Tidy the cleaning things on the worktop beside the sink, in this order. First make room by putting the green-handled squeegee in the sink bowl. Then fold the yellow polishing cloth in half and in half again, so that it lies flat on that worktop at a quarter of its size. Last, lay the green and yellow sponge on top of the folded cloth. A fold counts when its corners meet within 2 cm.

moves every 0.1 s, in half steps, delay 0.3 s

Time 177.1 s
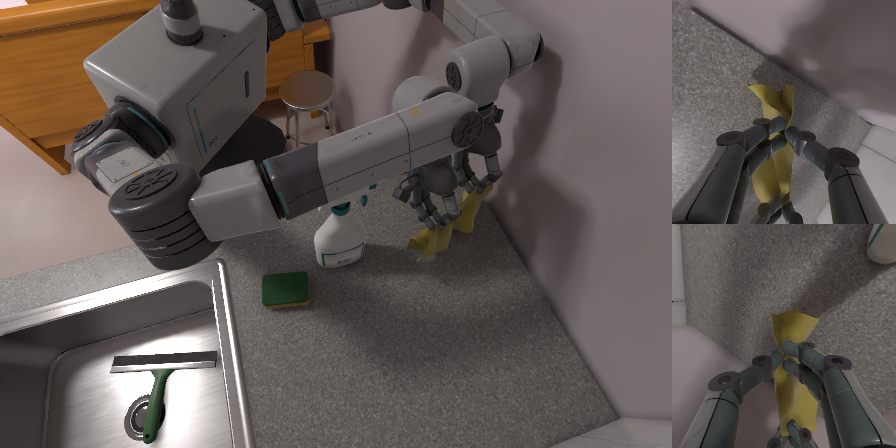C562 R548642326530590467440545567000t500490645i512505647m488505647e449586298 L571642347530590467560456433000t500510646i512495647m488496647e536597459

R453536552e503498505 L453534552
R445542557e506498508 L445542557e499508557
R443548558e512504511 L442548560e495512556
R445554559e516508512 L445552559e494514552
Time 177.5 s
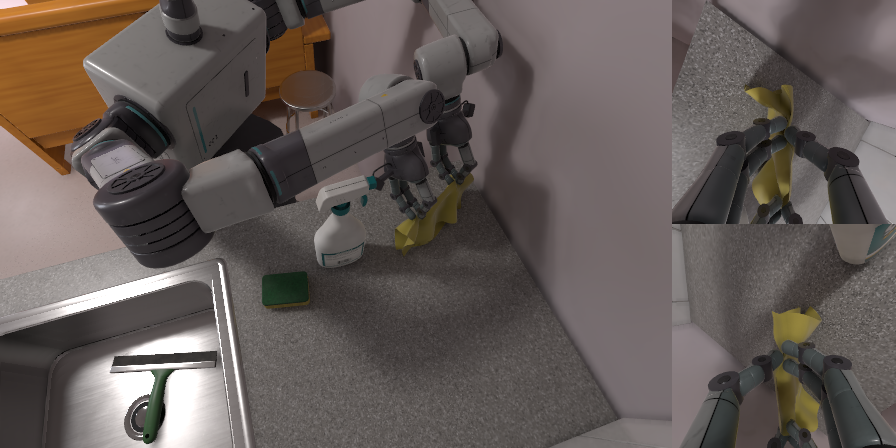C562 R540648336534586462443551564000t500491645i512505647m488505647e448585298 L563648357534586463558450436000t500509646i512495647m488497647e536598473

R450558554 L450558554
R461552542 L461554542
R467548533 L467548533
R476534523 L476532521
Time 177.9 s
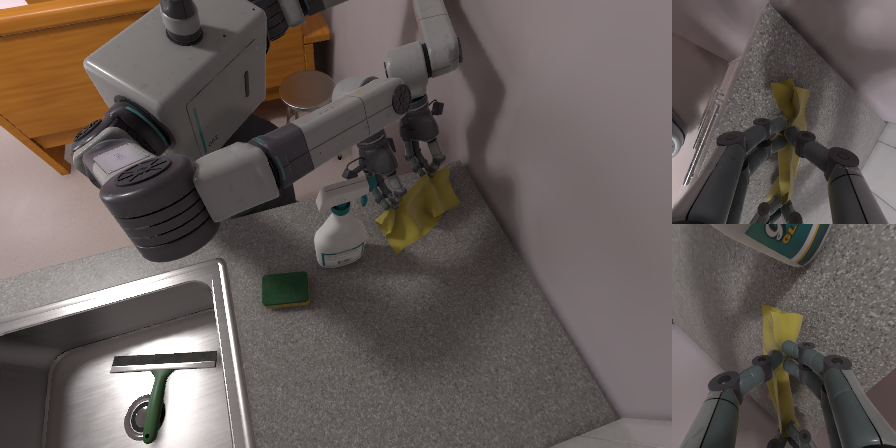C562 R530658346534586462443551564000t500491645i512505647m488505647e449584300 L553658367534586463558450436000t500509646i512495647m488497647e536600482

R485522513 L485520513
R490508506 L490508506
hold
hold
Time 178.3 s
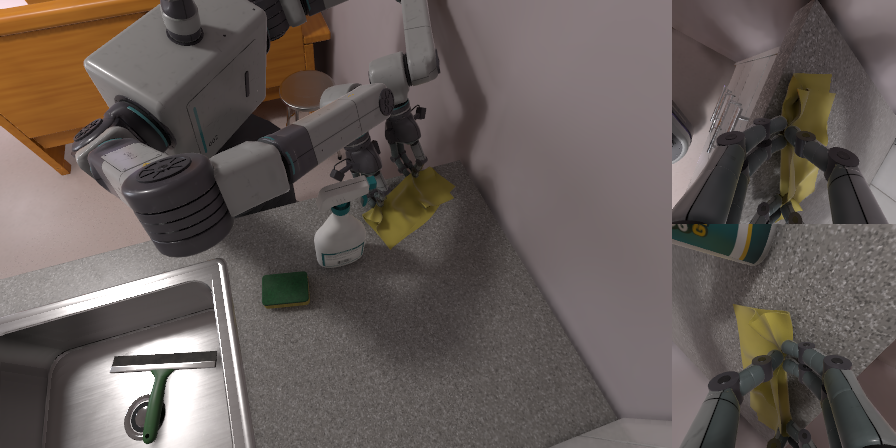C562 R525667353534586462442551564000t500491645i512505647m488505647e453587302 L548667374533587463558450436000t500509646i512495647m488497647e535603488

L498498500
hold
R498498500
R497498497
L499498498
R497498497
hold
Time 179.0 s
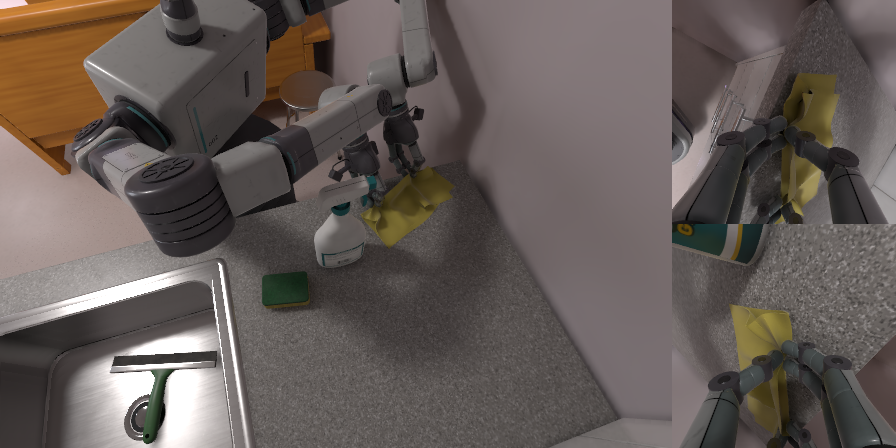C562 R524668353534586462442551564000t500491645i512505647m488505647e453587302 L547668374533587463558450436000t500509646i512495647m488497647e535604489

hold
hold
hold
hold
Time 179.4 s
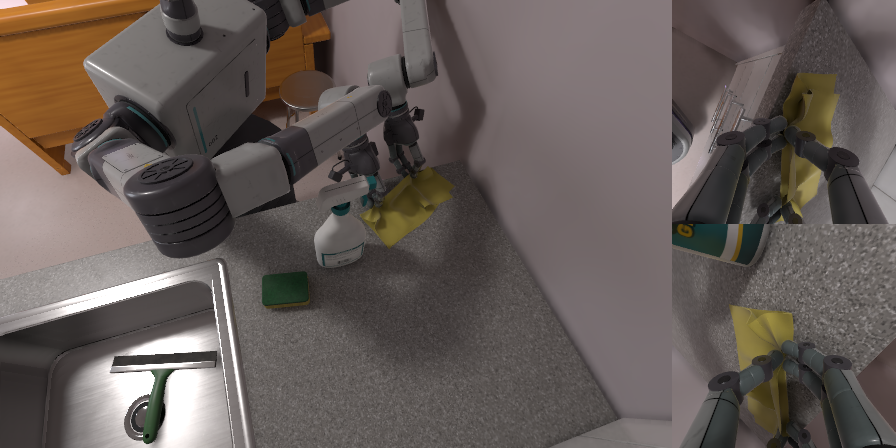C562 R524668353534586462442551564000t500490645i512505647m488505647e453587302 L547668374533587463558450436000t500509646i512495647m488497647e535604488

Rt500513494 Li500510495m500510495
Rt500506496i500497497m500497497 Lt500494496i500503497m500502497
Rt500493499i500510499m500510499 Lt500507499i500489500m500488500
Rt500484500i500519500m500519500 Lt500517500i500480500m500481500
Rt500481501i500521500m500521500 Lt500519501i500479501m500478501
Rt500487501i500514501m500514501 Lt500513501i500486500m500485500
Lt500505500i500494500
Rt500499500i500504501m500504501
Ri500504501m500504501 Lm500496501
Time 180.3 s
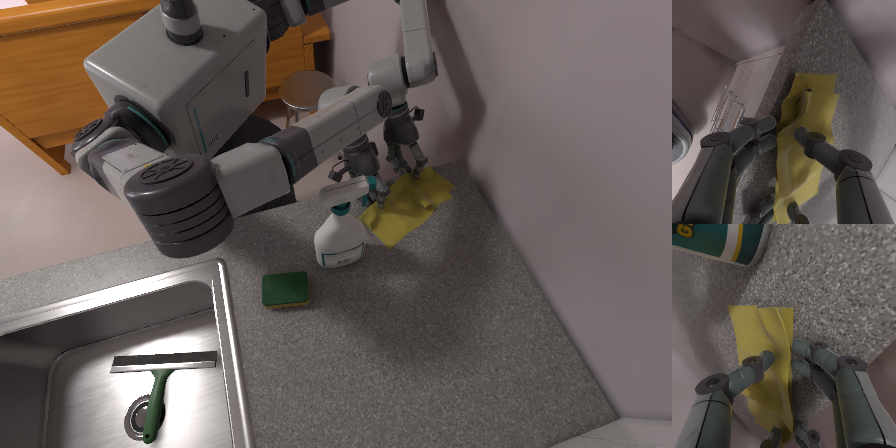C562 R524668353534586462442551564025t500478645i512520646m488520646e453587302 L547668374533587463558450436025t500522645i512480647m488481647e535604488

Ri500505501m500505501
Lm500495501
R498498500i500506501m500506501 L496496499
R498496500i500506501 L496494499m500494501
R496494501i500506501m500506501 L498492500m500494502
R496494501 L498492500
hold
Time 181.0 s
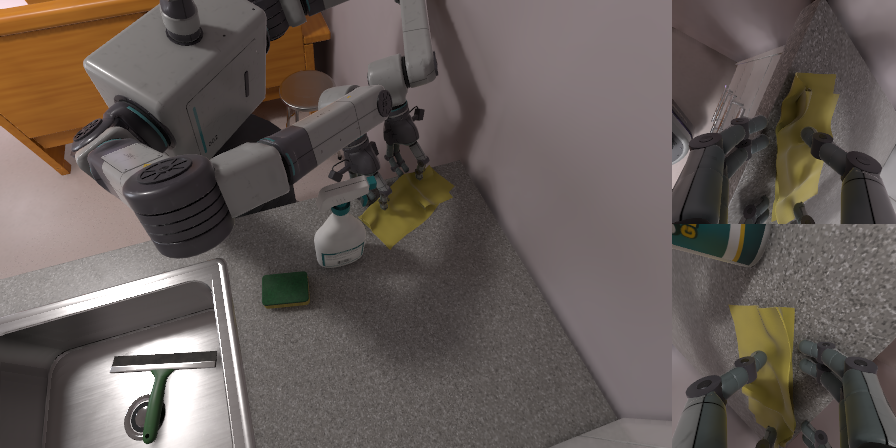C562 R524667353534586462442551564034t500473645i512524646m488524646e453587302 L547668374533587463558450436035t500527645i512474647m488476646e535604488

hold
Lm500499500
Ri500501501m500501501
R496498501t500496500i500505500m500505500 L495496503t500503500i500497500m500496500
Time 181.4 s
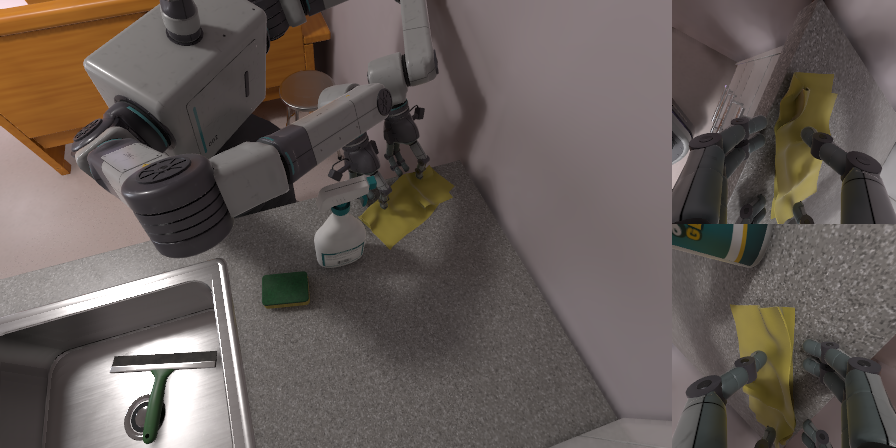C562 R524667353534586462442550564039t500473645i512528647m488528647e453587302 L547667374533587463558450436037t500527645i512474647m488472647e535604488

R487494509t500493500i500509500m500508500 L487492513t500509500i500491500m500490500
R478490522m500509500 L478486524t500514500i500486500m500483499
R470484530i500508500m500508500 L470480530t500517500i500483500m500479499
R465478533m500503500 L466470531t500518500i500482500m500483499e488488524
R457462535i500498500m500498500 L467444519500498500500t500518500i500481500m500485500e490476514
R445446534i500496500m500496500 L472424504501494502500t500514500i500486500m500490500e491470496
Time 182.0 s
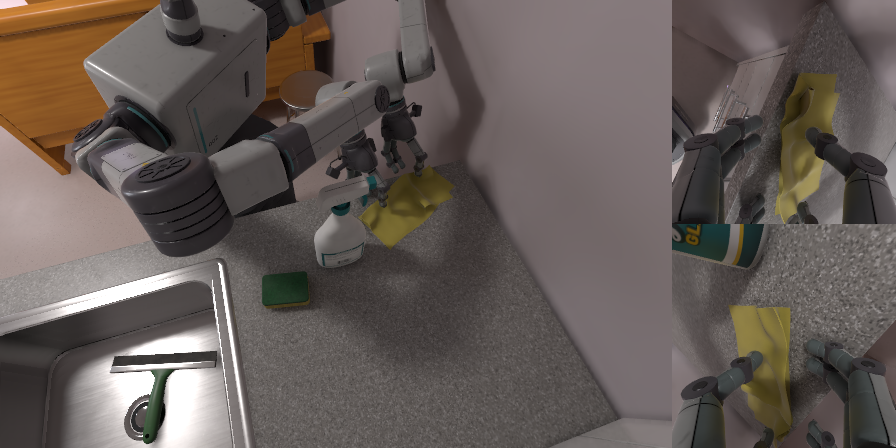C562 R521666356534586463442550564051t500467645i512535647m488535647e453586303 L544666377533587463558450436057t500537646i512464647m488461647e534603492

R432436527503500503500e472468495 L487438485502482509500e503470470
R423434513507500506500e460470480 L503470472501470513500e508480450
R412440498514500511500 L512490466503464515500
R407450484517500516500 L516498469503464515500
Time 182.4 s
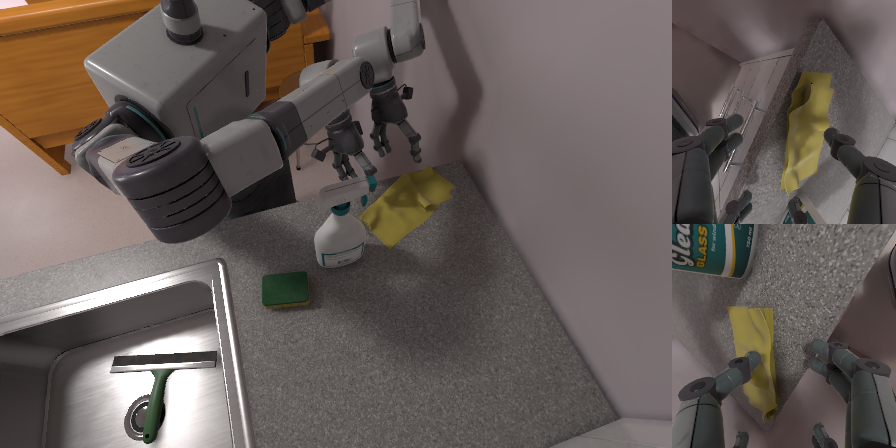C562 R512658363534586462442551564052t500466645i512535647m488535647e450580304 L539654380534587464561451437096t500557646i512444647m488444647e532598493

R407458476518500519500 L517500471503464515500
R411462475518500519500 L515500471501464515500
R427470480517500516500 L515500471501464513500
R447480487512500511500 L515500471503464513500
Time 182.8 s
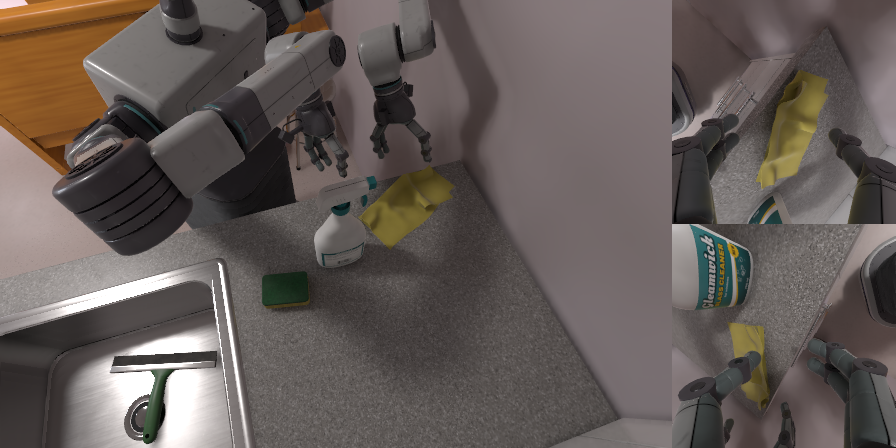C562 R494647362527592471438539568050t500466645i512534647m488533647e438579294 L542653374532591474579459454099t500559646i512443647m488442647e534595481

R473488494 L517500471503464515500
L517502473501466515500
R500498502500500502500 L519502474501464515500
R500498502 L519500474503464515500e500502449
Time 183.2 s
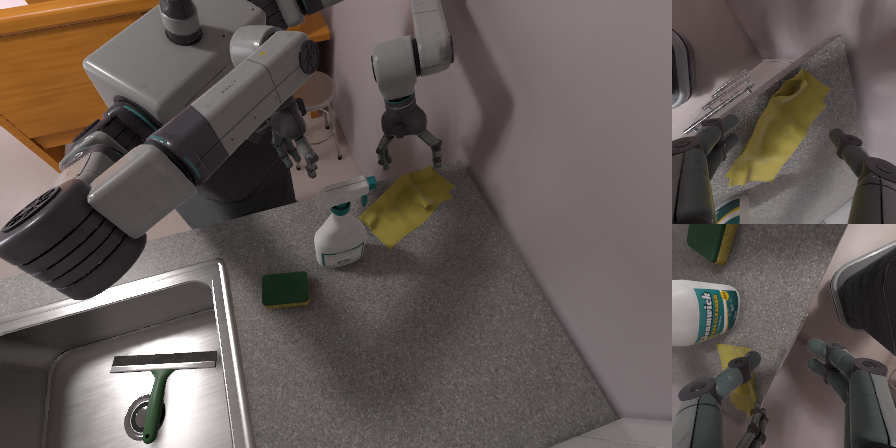C562 R481642359519596480435527571050t500466645i512534647m488533647e429581287 L545653369529594482591467473099t500559646i512443647m488442647e535595473

L517498473503466515500e498500448
L515498473501466513500
L517502473501464513500
L517500473501464513500
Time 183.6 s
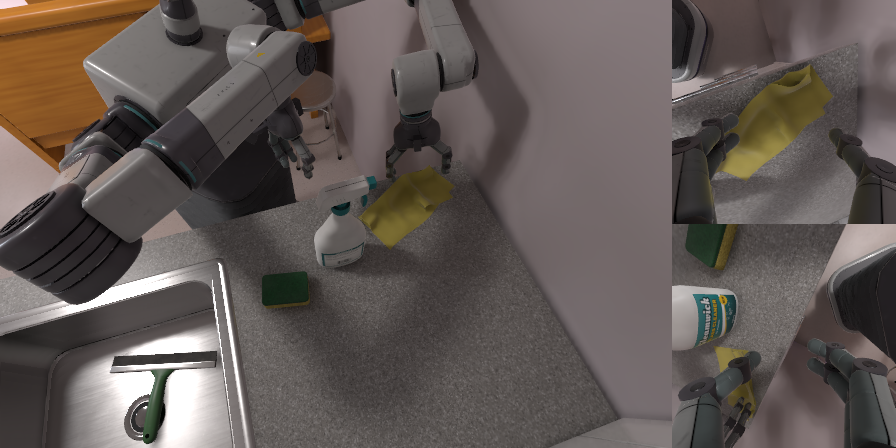C562 R481641359517597481435526571050t500466645i512534647m488533647e429581286 L549654363520598491598480500099t500559646i512443647m488442647e535595461

L517502473501464515500
L517500473501466515500
L519500474503466515500
L516500475503468513500
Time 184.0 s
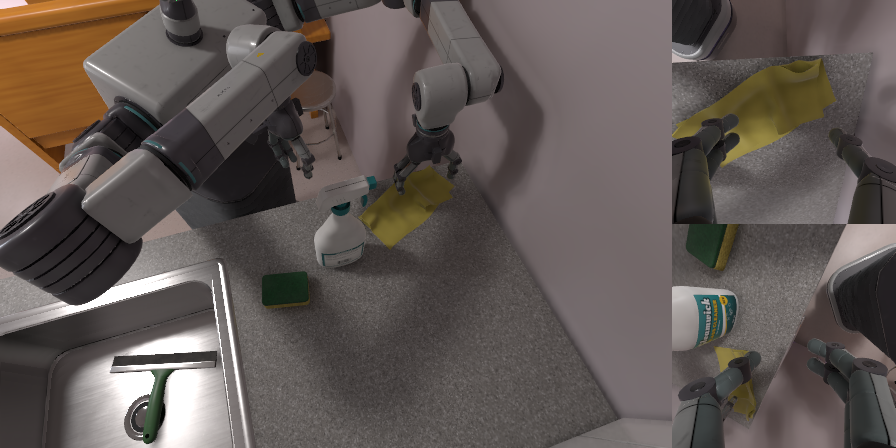C562 R481641359517597481435526571050t500466645i512534647m488533647e429582286 L552655357513599496597488522099t500559646i512443647m488442647e535596454

L513502480502472511500
L507500487501480506500
L503498495499490504500
hold
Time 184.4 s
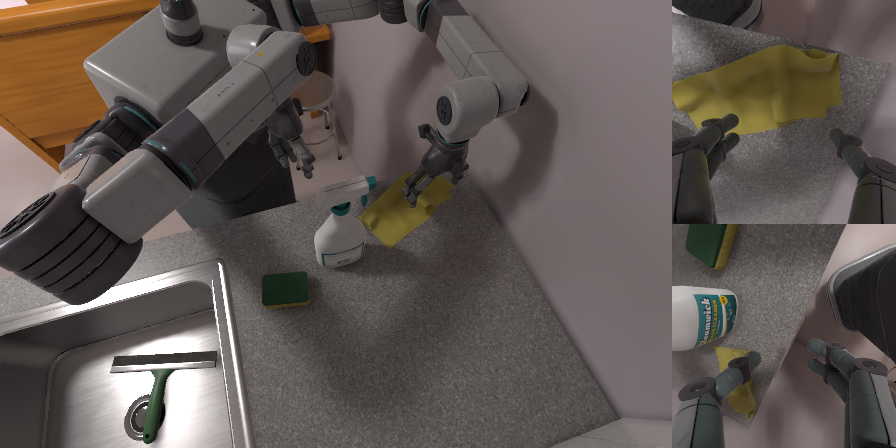C562 R481641359517597481435526571050t500466645i512534647m488533647e429582286 L556655351502600500588498547099t500559646i512443647m488442647e534600443

L498496501
hold
hold
hold
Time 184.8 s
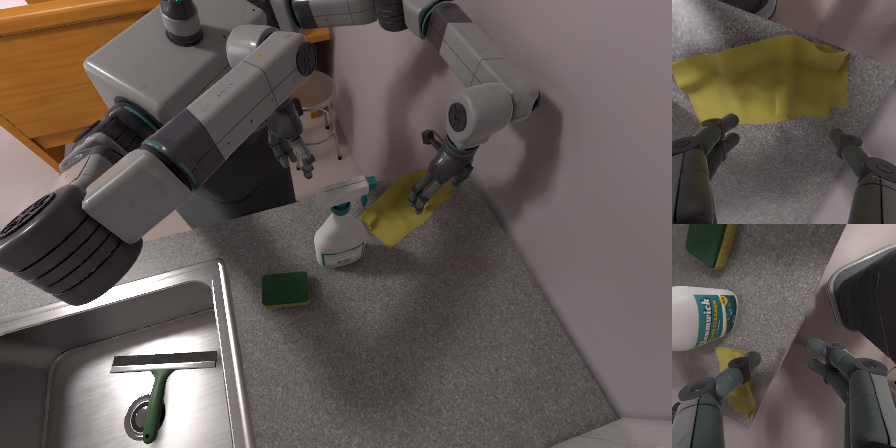C562 R481641359517597481435526571050t500466645i512534647m488533647e429582286 L557656350499600500585501553099t500559646i512443647m488442647e533601441

L499496504
hold
L499496504
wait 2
L501518506500502500500
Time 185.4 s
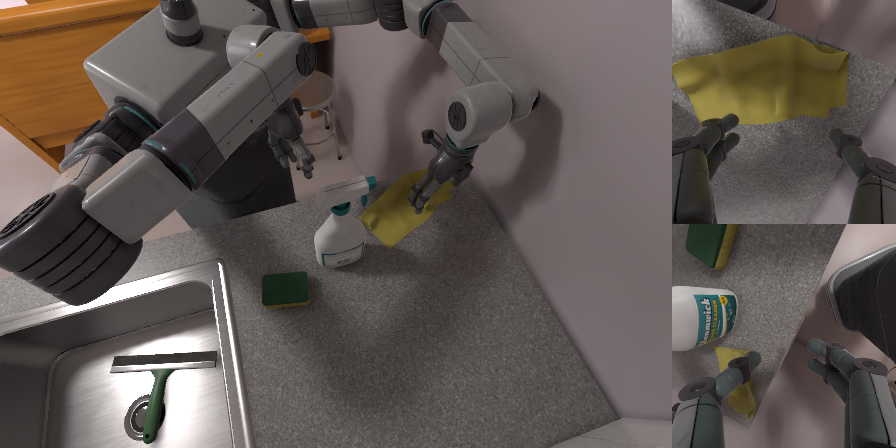C562 R481641359517597481435526571050t500466645i512534647m488533647e429582286 L557655350499600500585501553099t500559646i512443647m488442647e534600442

L504538511
L504554511498502501500
L502552509498502501500
L501546506
L499530504
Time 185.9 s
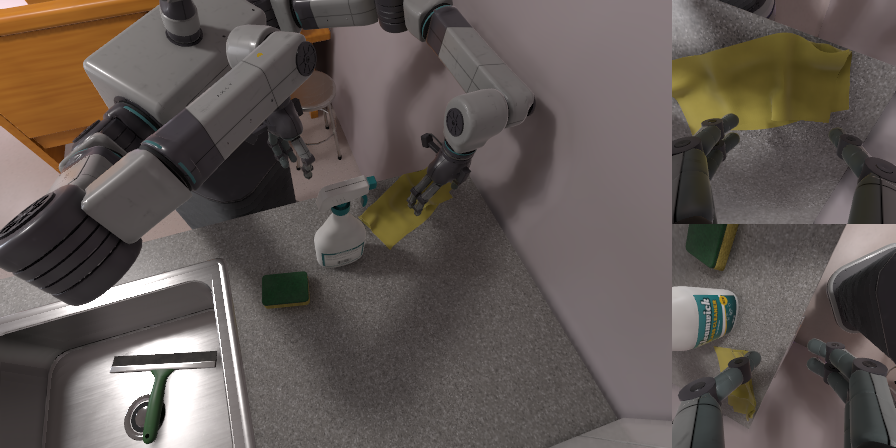C562 R481641358517597481435526571050t500466645i512534647m488533647e429582286 L558662351499600499585501552099t500559646i512443647m488442647e535603443

R497496503 L498516501
hold
hold
hold
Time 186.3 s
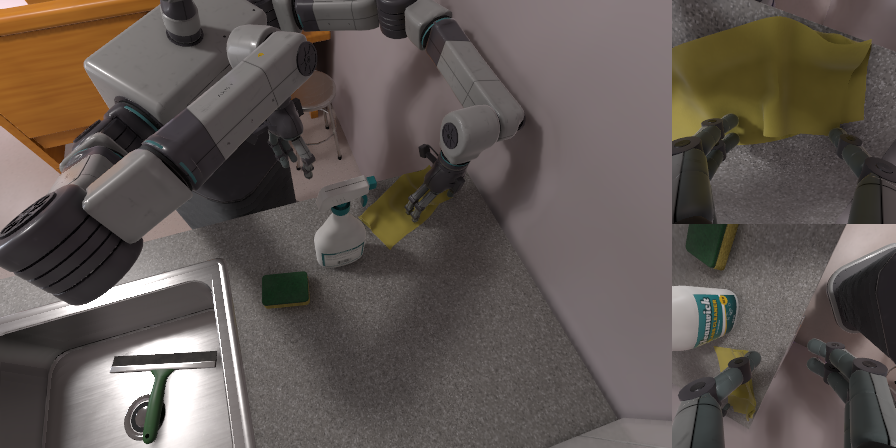C562 R481641359517597481435526571050t500466645i512534647m488533647e429582286 L558670352499600499586502551100t500559646i512443647m488442647e536607444

hold
hold
hold
hold
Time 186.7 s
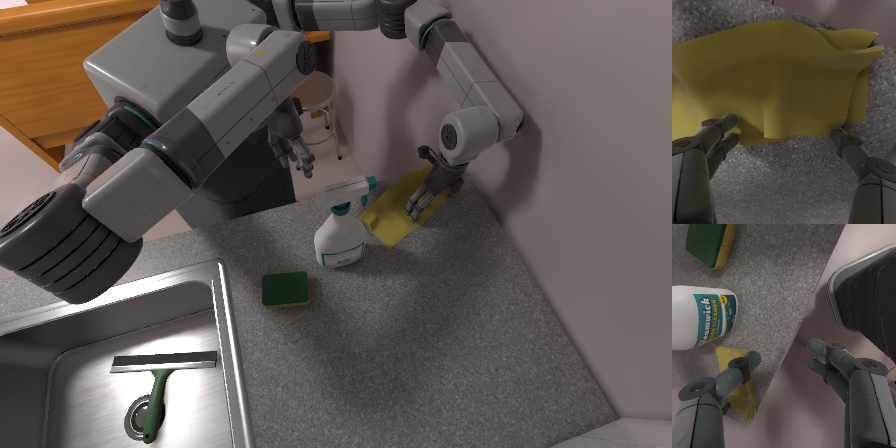C562 R481641359517597481435526571050t500466645i512534647m488533647e429581286 L558670352499600499586502551100t500559646i512443647m488442647e536607444

L500500502
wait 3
L498502501500500502500t500503499i500496499m500496500
L499502504t500510499i500490500m500489500
L499500504500498502500t500516499i500488501m500482499
L503500507500496502500t500517498i500487500m500484499
L503500507500496502500t500509499m500486497
L502502509500494502500t500502500m500499500
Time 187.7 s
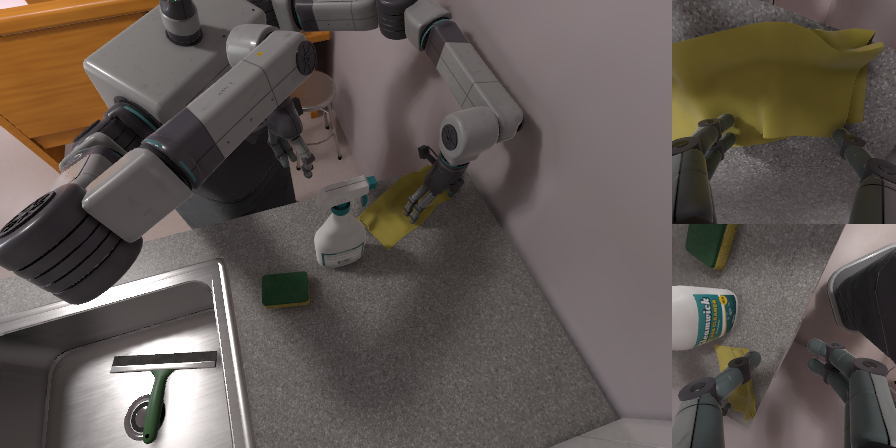C562 R480641359517597481435526571050t500466645i512534647m488533647e429581286 L558670352498600499585502552118t500568645i512434647m488432647e536607444

L502500509500494500500t500497502m500504501
L502500509500496500500t500495503
L502502509500496500500t500494503m500503501
L502502509500494502500t500494503
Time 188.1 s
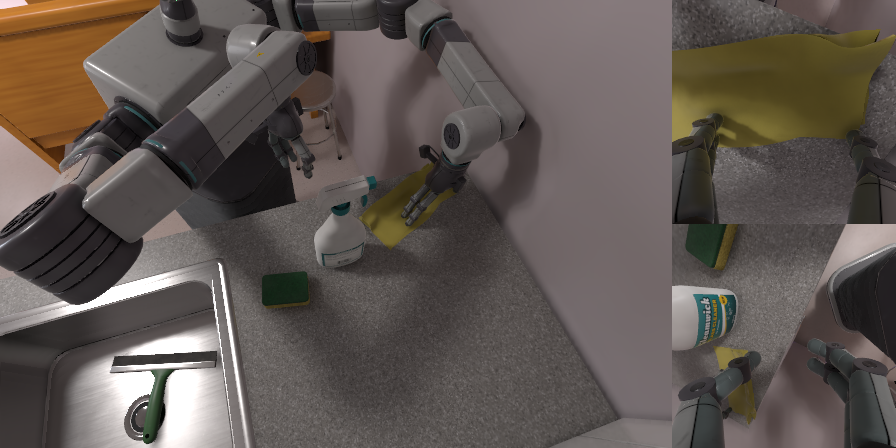C562 R481641359517597481435526571050t500466645i512534647m488533647e429581286 L559670353498600499584503555126t500577644i512426647m488422645e536607445

L502502509
L502504509500496502500
L502504509500496502500
L502504509500496502500t500497501
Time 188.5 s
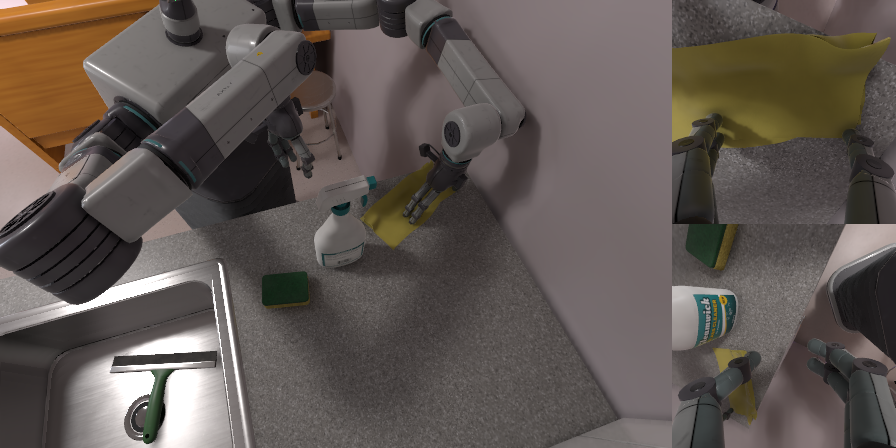C562 R480641359518597481435526571050t500466645i512534647m488533647e429581286 L560670354498600499582502557126t500574646i512426647m488426646e536607446

Lt500498501
hold
L499502504t500499500
hold
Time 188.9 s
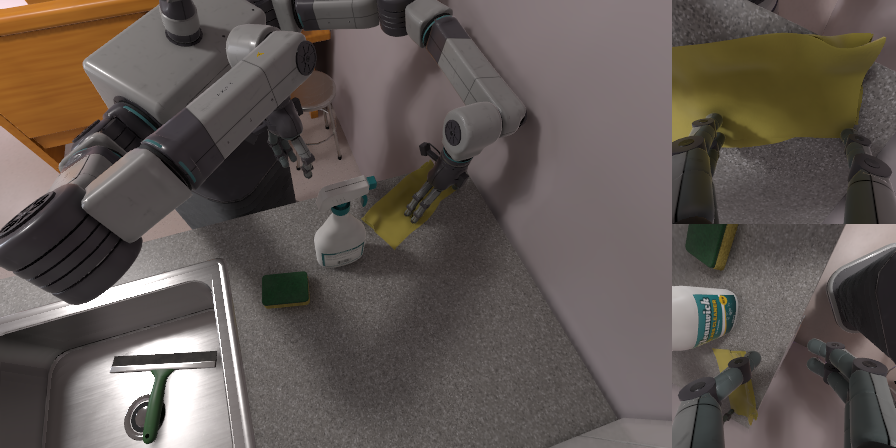C562 R480641359517597481435526571050t500466645i512534647m488533647e429582286 L561670355499600500581501559126t500573646i512426647m488426646e536607446

Lt500499500
L500496502500500500500t500499500
L498490501
L497482503498500501500
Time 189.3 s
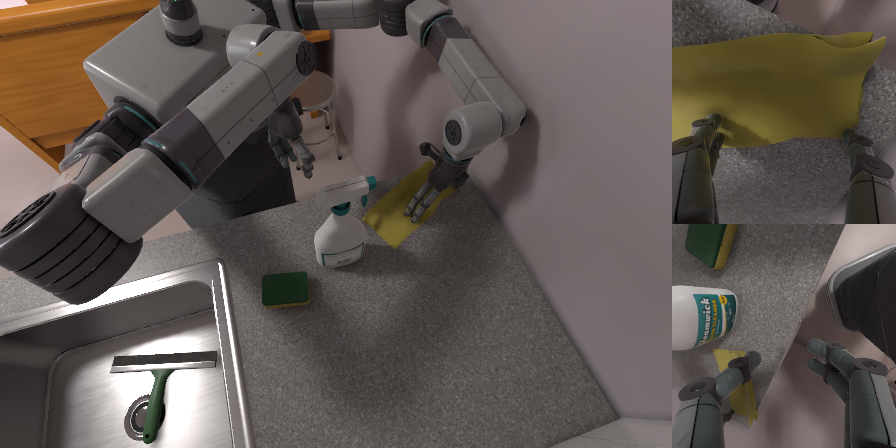C562 R481641359517597481435526571050t500466645i512534647m488533647e429582286 L561670355499600499581501559126t500574646i512426647m488426646e536607447

L496464501497500503500t500501500
L494456499t500502500
L494466499
hold
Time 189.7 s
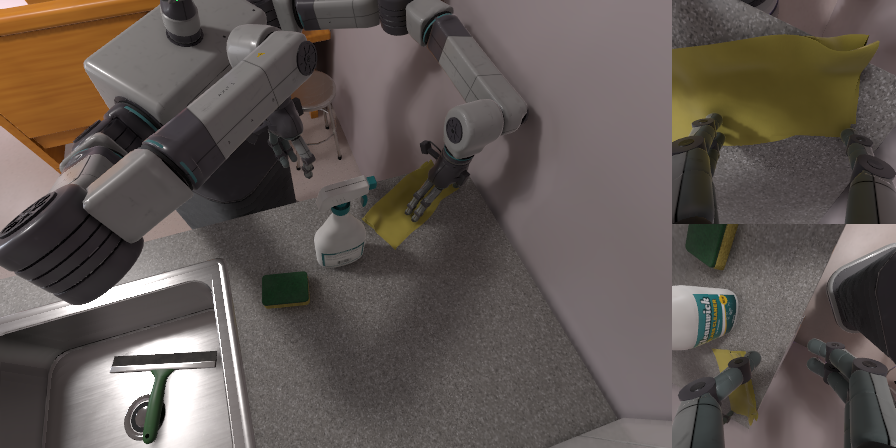C562 R481641359517597481435526571050t500466645i512534647m488533647e429581286 L561667355498600499581502559126t500573646i512426647m488426647e536606447

L500498502
hold
hold
L496470501500502498500t500499500i500501500m500501500
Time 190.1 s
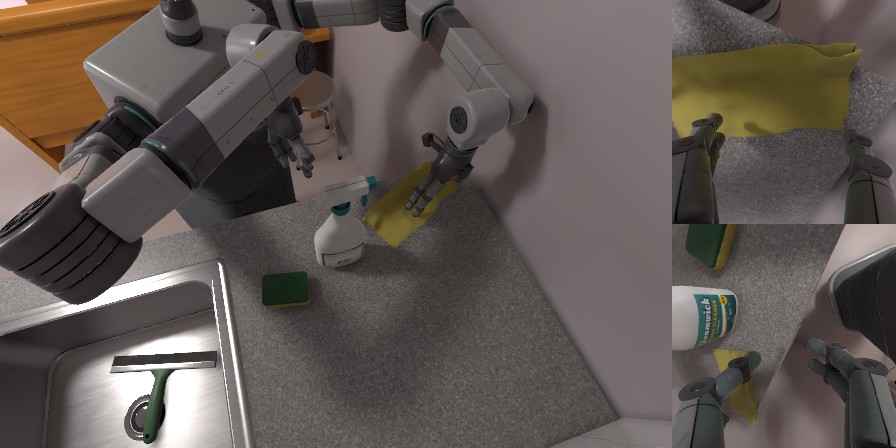C562 R480641359518597481435526571050t500466645i512534647m488533647e429581286 L560663355498600499581502559126t500575646i512426647m488426647e536604447

L493448503503506497500t500494499i500507500m500507500
L492450508505518497500t500489499i500512500m500512500
L492474517509530498500t500489500i500511500m500511500
L495488521511538498500t500490500i500511500m500511500
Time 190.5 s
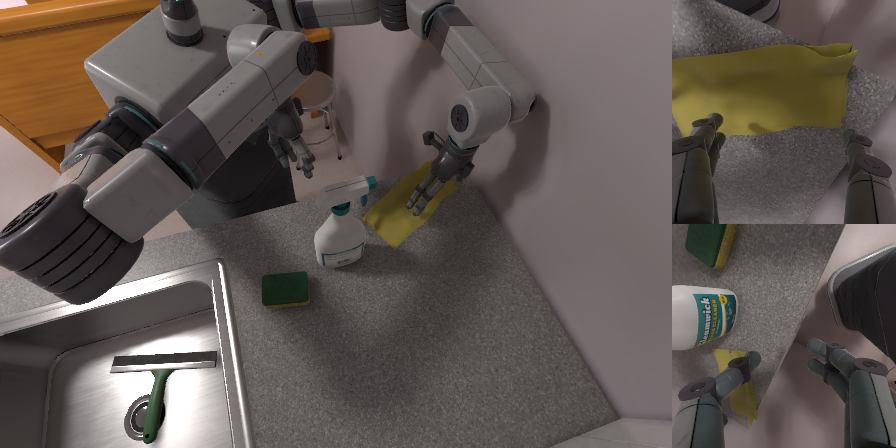C562 R481641359517597481435526571050t500466645i512534647m488533647e429581286 L560658355499600499582501558126t500573646i512428647m488428647e535602446

L497494522511538498500t500493500i500511500m500511500
L494498523510538500500t500494500i500511500m500511500
L494498523510538500500t500495500i500511500m500511500
L494498525511538498500t500494500i500511500m500511500
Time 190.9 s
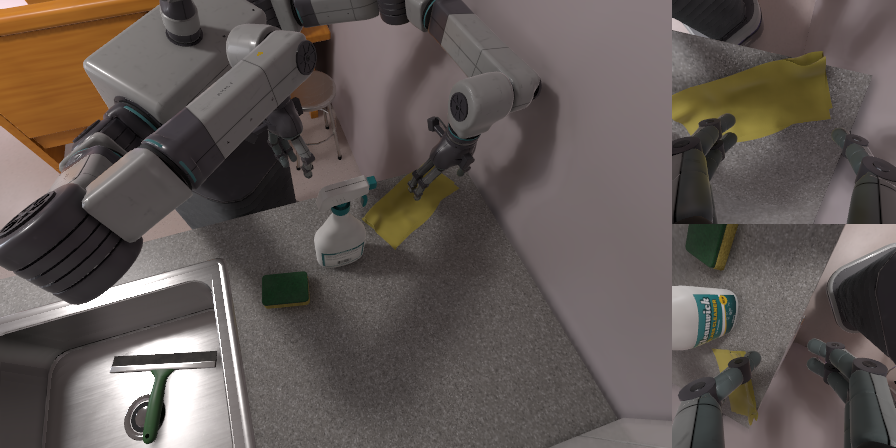C562 R481641359517597481435526571050t500466645i512534647m488533647e429581286 L559655359501600506593497537100t500560646i512443647m488443647e535600446

L494498523511538498500t500493500i500511500m500511500
L494498523511538498500t500492500i500511500m500511500
L494498523511538498500t500491500i500512500m500512500
L494496523511538498500t500491500i500511500m500511500
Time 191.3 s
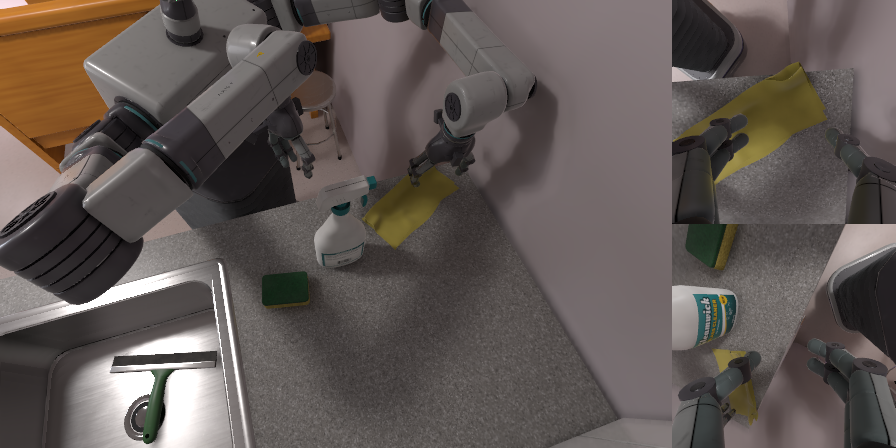C562 R481641359517597481435526571050t500466645i512534647m488533647e429581286 L558655363504599513599495510080t500553646i512456647m488456647e535599448

L492496523510538500500t500491500i500505500m500505500
L494498523508536500500t500491500i500504500m500504500
L494498523509536498500t500489500
L494498523511538498500t500498499i500504499m500504499
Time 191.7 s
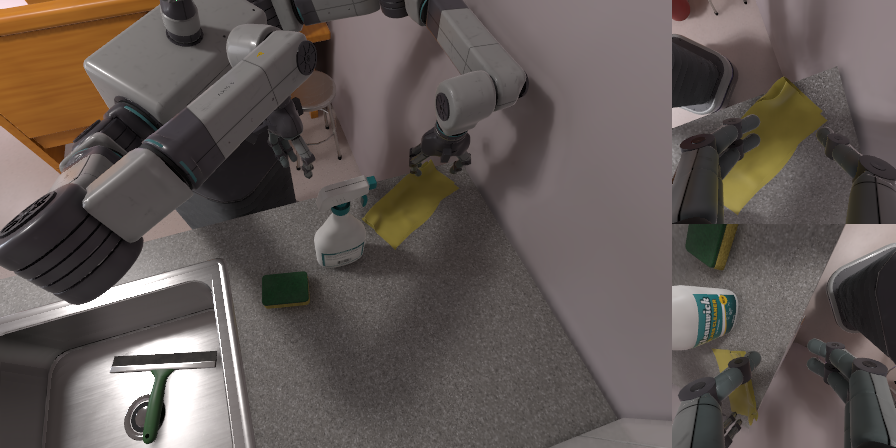C562 R481641359517597481435526571050t500466645i512534647m488533647e429581286 L558655368509598518598495482058t500543646i512468647m488468647e535598450

L492496523511538498500t500499500i500501500m500501500
L492498523510538500500t500498500i500501500m500501500e498488510
L494500523510538500500t500492499i500503499m500503499e499492514
L494510523511536498500t500498500i500499500m500499500e502500511
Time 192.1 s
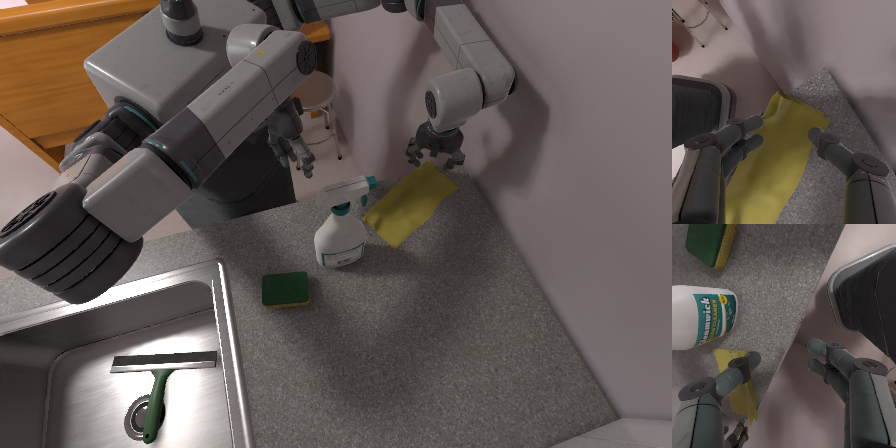C562 R481641359517597481435526571050t500466645i512534647m488533647e429581286 L557655373515596522590496456049t500536646i512470647m488470647e535596453

L495520519509530498500t500498500i500499500m500499500e504508509
L497532514504518499500e505512505
L496540507502510500500
L498540501
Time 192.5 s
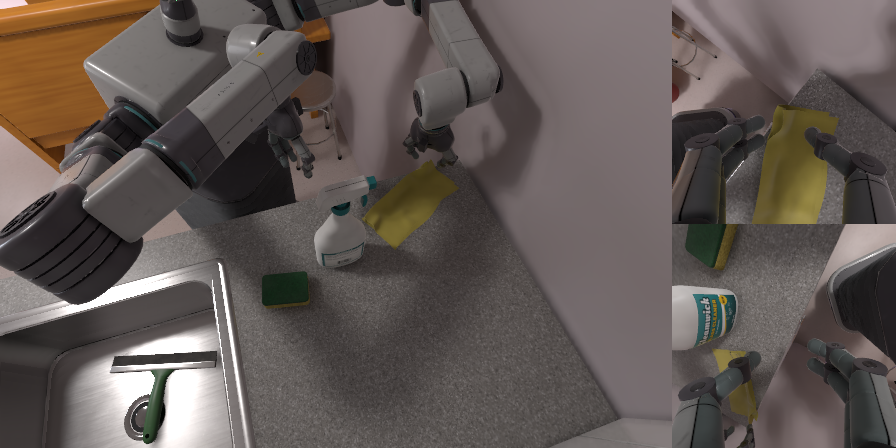C562 R481641359517597481435526571050t500466645i512534647m488533647e429582286 L556657377521595524576499435044t500532645i512470646m488470646e535595457

L498532501
L498516501
L498504501
hold
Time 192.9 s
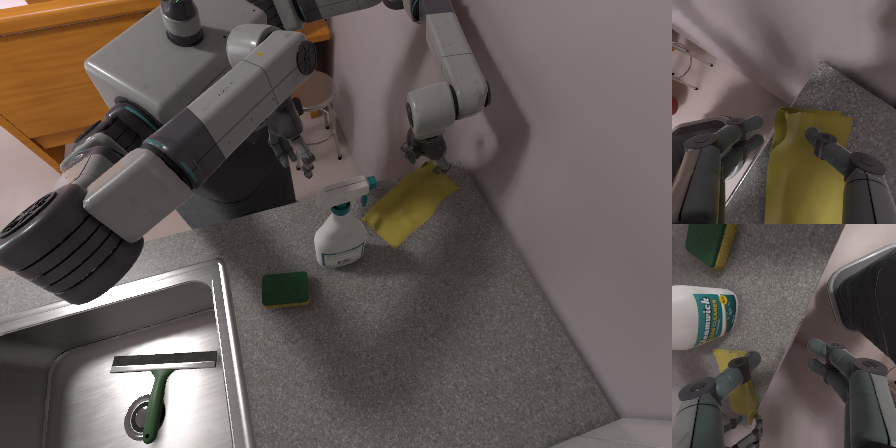C562 R481641359517597481435526571050t500466645i512534647m488533647e429582286 L556666378522594524573500432044t500531646i512470647m488470647e536598457

hold
Lt500495500i500505500m500505500
hold
Lt500495500i500505500m500505500
Lt500495500i500505500m500505500
Lt500495500i500505500m500505500
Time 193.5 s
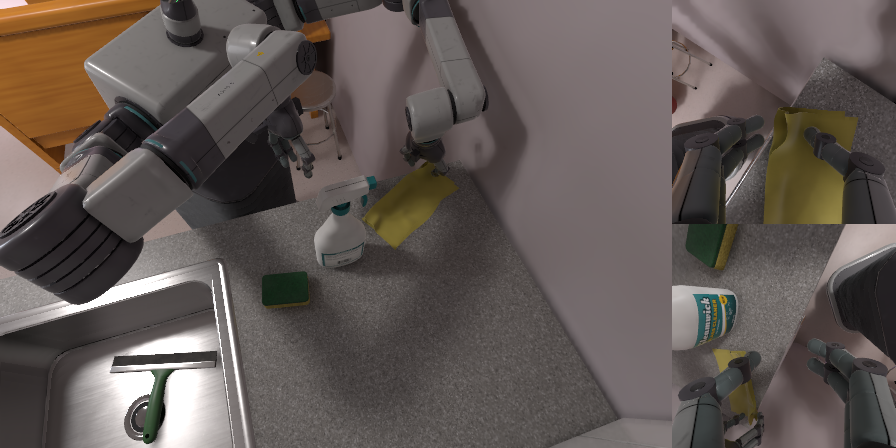C562 R481641359517597481435526571050t500466645i512534647m488533647e429582286 L556666378522595524573500432040t500529646i512472647m488472647e536599457

Lt500495500i500505500m500505500
Lt500495500i500505500m500505500
Lt500495500i500505500m500505500
Lt500495500i500505500m500505500
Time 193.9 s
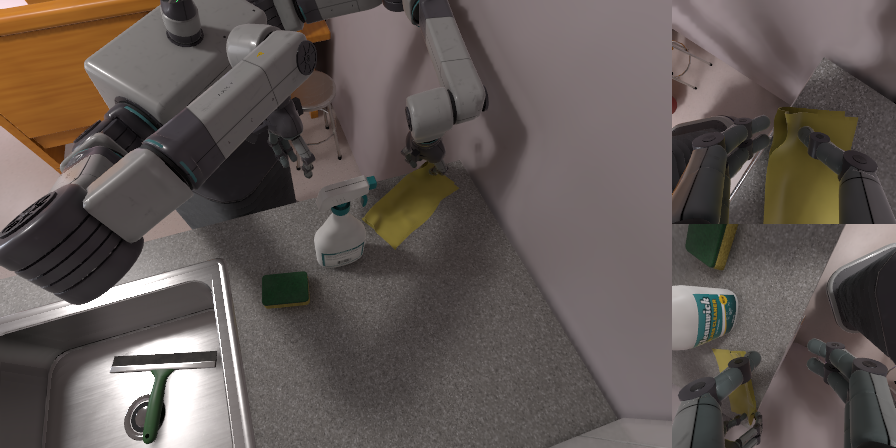C562 R481641359517597481435526571050t500466645i512534647m488533647e429582286 L556666378522595524573500432027t500522646i512478647m488478647e536599457

Lt500495500i500505500m500505500
Lt500495500i500505500m500505500
Lt500495500i500505500m500505500
Lt500495500i500505500m500505500
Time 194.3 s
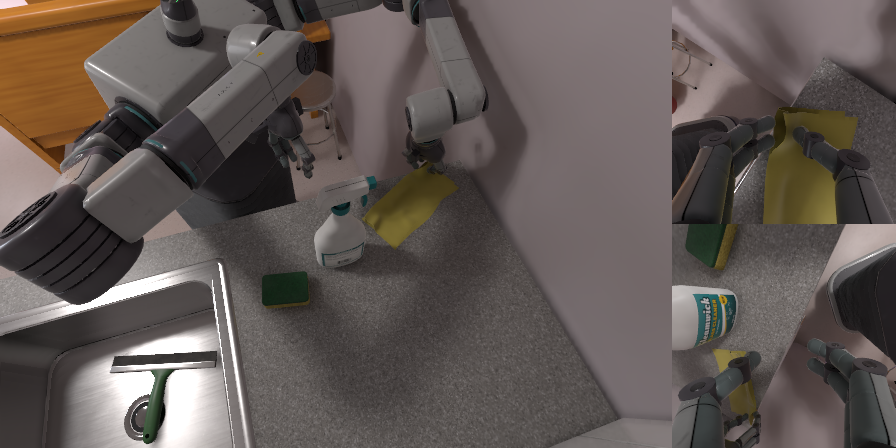C562 R481641359517597481435526571050t500466645i512534647m488533647e429582286 L556666378522595524573500432017t500517646i512483647m488483647e536599457

Lt500495500i500505500m500505500
Lt500495500i500505500m500505500
Lt500495500i500505500m500505500
Lt500495500i500505500m500505500
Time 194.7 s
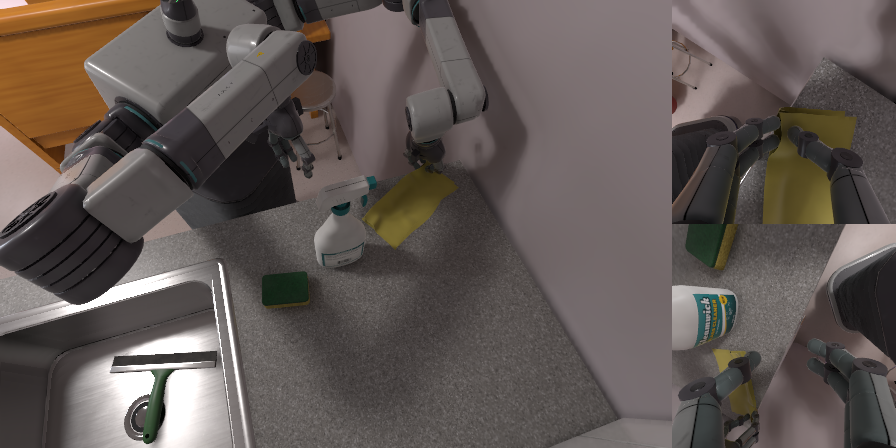C562 R481641359517597481435526571050t500466645i512534647m488533647e429582286 L556666378522595524573500432004t500511646i512489647m488489647e536599457

Lt500494500i500506500m500506500
Lt500498499i500507499m500507499
Lt500496498i500506498m500506498
Lt500490496i500507497m500507497
Lt500485494i500510495m500510495
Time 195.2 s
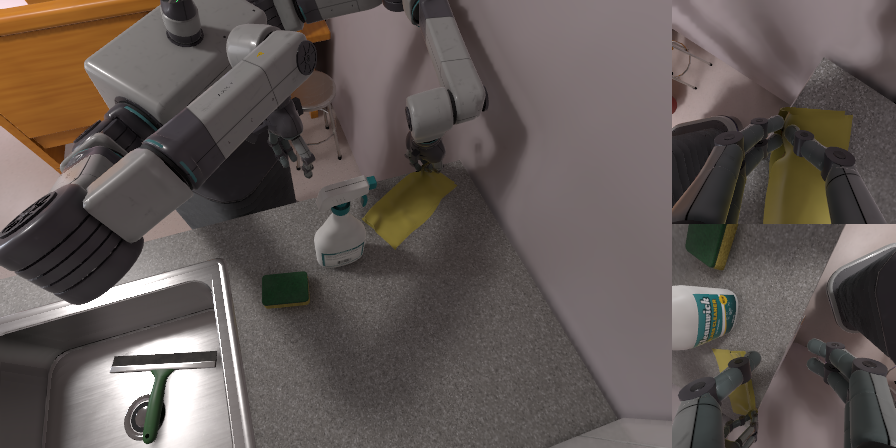C562 R481641359517597481435526571050t500466645i512534647m488533647e429582286 L556666378522595524573500432000t500510648i512493648m488493648e536599457

Lt500483492i500512494m500512494
hold
hold
Lm500511495
Lt500485493i500511495
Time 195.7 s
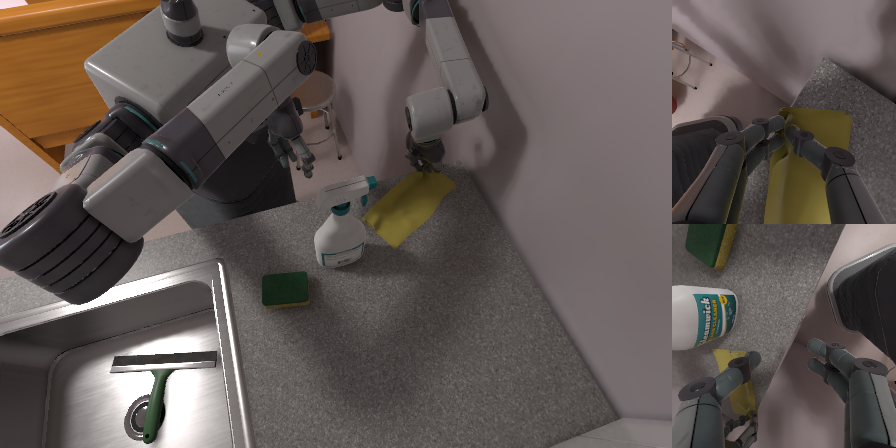C562 R481641359517597481435526571050t500466645i512534647m488533647e429582286 L556666378522595524573500432000t500509647i512493648m488493648e536599457

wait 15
L497494505
L494492509
L493490511
L493490511
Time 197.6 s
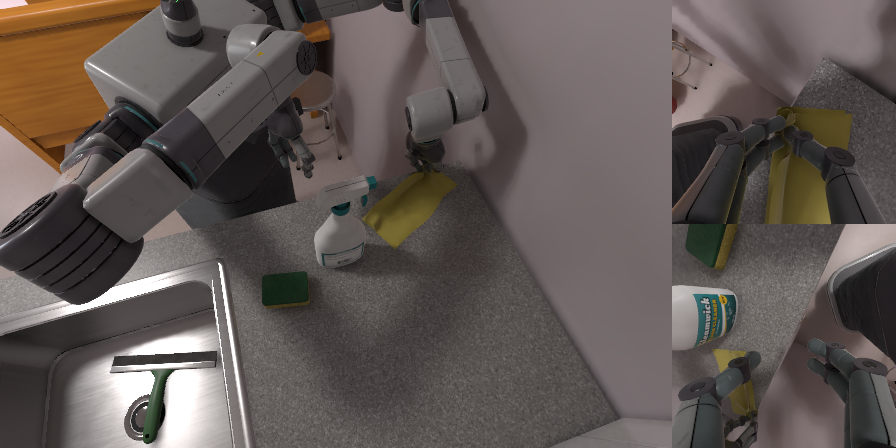C562 R481641359517597481435526571050t500466645i512534647m488533647e429582286 L556666378522595524573500432000t500508647i512494647m488494647e536599457

L495490511
L496492507
hold
hold
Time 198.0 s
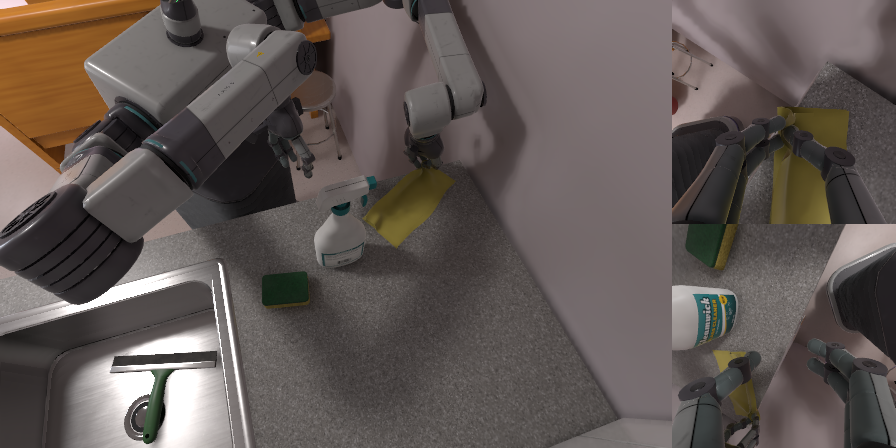C562 R481641359517597481435526571050t500466645i512534647m488533647e429582286 L555665380522595524573500432000t500508647i512494647m488494647e536598459

R498498500 L498498501
hold
hold
L497502503
L495508505
